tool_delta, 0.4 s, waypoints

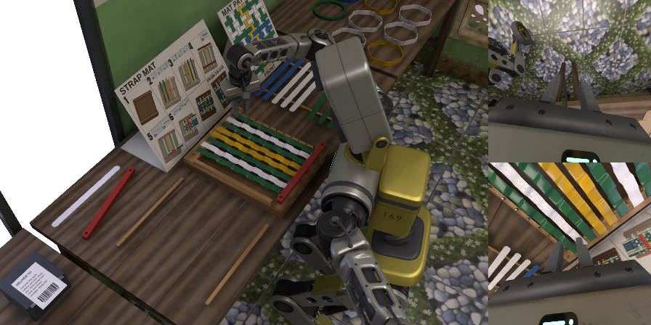R -9 1105 1172, 1 100 0, -91 0 -42, 25. L 7 1105 340, 0 100 1, -80 0 -61, 36. Base. Camera 1206, 0 76 65, 100 0 0

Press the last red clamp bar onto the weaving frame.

R500500500499499501500 L498501500 B499500405
